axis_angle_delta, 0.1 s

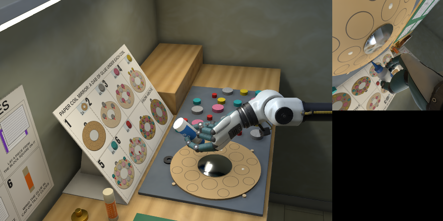R 493 -322 99, 92 -37 -15, 30 88 -36, 30, tips 16 25 124, 23 68 126, 7 70 125, -10 43 56, -22 42 51. Base. Camera 465 486 684, 10 -84 -53, -99 -8 -7

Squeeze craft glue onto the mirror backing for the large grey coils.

position: 2.7 2.1 -0.1; rotation: -0.28 0.01 0.96 4.0; gripper: 1.5; thumb: 0.2 2.0 -0.6; index: -0.1 -1.2 -0.3; middle: 0.0 -0.9 -0.3; ring: 0.0 0.0 0.0; little: 0.0 0.0 0.0
base: 0.0 0.0 0.0
